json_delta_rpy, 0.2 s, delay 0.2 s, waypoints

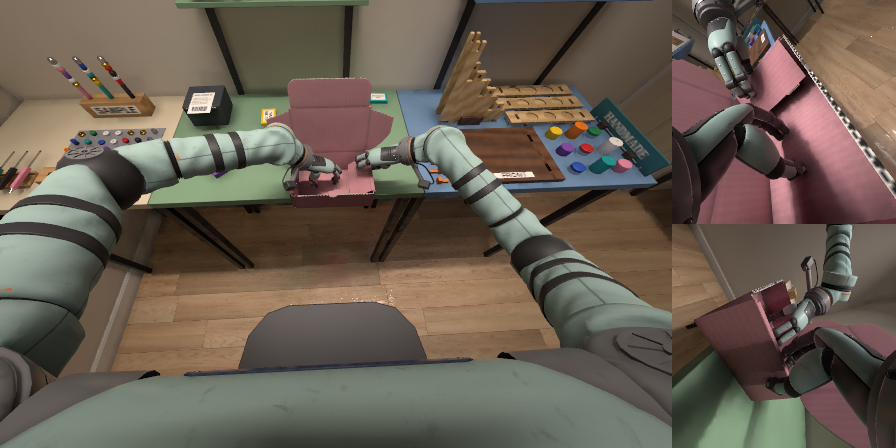R 545 -112 60, 44 24 -87, -3 97 26, 25, tips 13 22 105, 17 63 106, 3 57 106. L 528 8 15, 8 1 -100, -24 97 -1, 44, tips 13 -11 104, 18 -68 105, 3 -68 105. Base. Camera 123 -3 545, 45 -2 -89, -4 -100 1

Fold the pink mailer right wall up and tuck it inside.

{"right": {"position": {"x": 1.6, "y": -4.6, "z": -20.2}, "rotation": {"roll": 0.1, "pitch": 0.5, "yaw": -3.6}, "grip": 0.05, "thumb": {"thumb_x": 1.1, "thumb_y": 6.2, "thumb_z": -1.9}, "index": {"index_x": -0.4, "index_y": -4.9, "index_z": -1.1}, "middle": {"middle_x": -0.1, "middle_y": -4.2, "middle_z": -1.7}}, "left": {"position": {"x": -0.9, "y": 2.0, "z": -12.6}, "rotation": {"roll": 0.2, "pitch": 0.2, "yaw": 0.0}, "grip": 0.56, "thumb": {"thumb_x": 0.5, "thumb_y": 1.6, "thumb_z": 0.9}, "index": {"index_x": 0.1, "index_y": -1.4, "index_z": 0.0}, "middle": {"middle_x": 0.3, "middle_y": -0.7, "middle_z": 0.7}}, "base": {"forward": 0.0, "left": 0.2, "turn_left": 0.0}}
